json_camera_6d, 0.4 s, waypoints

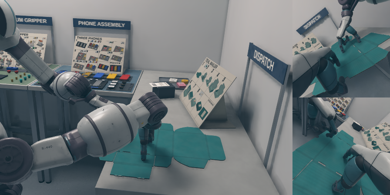R 0 207 1080, -5 95 32, 11 -31 94, 69, tips 25 3 154, 23 131 152, 9 54 84. L -150 147 1192, 16 93 33, -98 12 14, 26, tips 24 -26 133, 25 -90 135, 8 -54 93. Base. Camera 1447, 4 -93 -36
{"right": {"position": [0.000, 0.207, 1.080], "rotation": [-0.992, -0.085, 0.092, 0.114, -0.311, 0.944], "gripper": 0.069, "thumb": [0.025, 0.003, 0.154], "index": [0.023, 0.131, 0.152], "middle": [0.009, 0.054, 0.084]}, "left": {"position": [-0.150, 0.147, 1.192], "rotation": [-0.092, 0.352, -0.932, -0.983, 0.116, 0.141], "gripper": 0.026, "thumb": [0.024, -0.026, 0.133], "index": [0.025, -0.090, 0.135], "middle": [0.008, -0.054, 0.093]}, "base": [0.000, 0.000, 0.000]}

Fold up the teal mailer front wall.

{"right": {"position": [0.002, 0.226, 1.080], "rotation": [-0.991, -0.086, 0.105, 0.124, -0.263, 0.957], "gripper": 0.054, "thumb": [0.021, 0.005, 0.154], "index": [0.021, 0.111, 0.156], "middle": [0.009, 0.056, 0.080]}, "left": {"position": [-0.149, 0.157, 1.232], "rotation": [-0.123, 0.346, -0.930, -0.908, 0.339, 0.246], "gripper": 0.026, "thumb": [0.024, -0.026, 0.133], "index": [0.025, -0.090, 0.135], "middle": [0.008, -0.054, 0.093]}, "base": [0.000, 0.000, 0.000]}
